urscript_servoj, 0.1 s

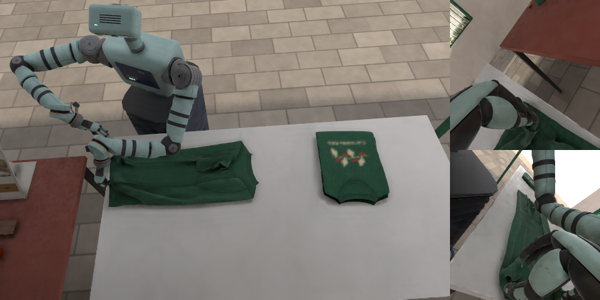R joints 83 70 -77 124 125 -49 -25, 378 -89 131, -2 9 -100, -12 99 9, 40, tips 13 13 104, 18 65 105, 4 65 106. L joints 58 13 -35 91 59 -129 105, 555 29 75, -8 -2 -100, -98 -19 8, 0, tips 11 -41 104, 18 -38 104, 3 -38 106. Torso joints 215. Base. Camera 838 759 1284, -45 -22 -87, -38 92 -4
servoj([1.4407, 1.2294, -1.3461, 2.1648, 2.1898, -0.8635, -0.4419]) # right
rq_move(129) # right
set_thumb([0.013, 0.013, 0.104]) # right
set_index([0.018, 0.065, 0.105]) # right
set_middle([0.004, 0.065, 0.106]) # right
servoj([1.0088, 0.2284, -0.6109, 1.5922, 1.0248, -2.2452, 1.8327]) # left
rq_move(255) # left
set_thumb([0.011, -0.041, 0.104]) # left
set_index([0.018, -0.038, 0.104]) # left
set_middle([0.003, -0.038, 0.106]) # left
set_torso([0.215])
set_base([0.000, 0.000, 0.0000])

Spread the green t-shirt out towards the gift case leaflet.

rq_move(128) # right
set_thumb([0.012, 0.013, 0.104]) # right
set_index([0.018, 0.066, 0.105]) # right
set_middle([0.003, 0.065, 0.106]) # right
servoj([0.9967, 0.2146, -0.6110, 1.5986, 1.0332, -2.2689, 1.8488]) # left
set_thumb([0.015, -0.062, 0.094]) # left
set_index([0.015, -0.024, 0.097]) # left
set_middle([0.005, -0.030, 0.101]) # left
set_base([0.000, 0.000, -0.0003])
